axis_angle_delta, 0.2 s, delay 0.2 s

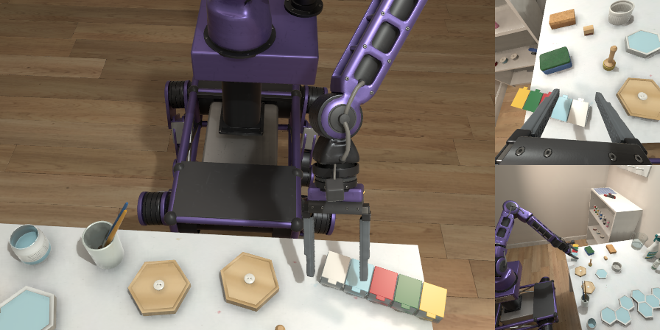R 540 188 68, 66 9 -75, -13 -96 -23, 71. Camera 868 63 763, -61 -3 -80, -6 100 0

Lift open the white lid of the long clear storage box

position: 0.1 0.3 -0.3; rotation: 0.38 0.45 0.81 1.1; gripper: 7.0
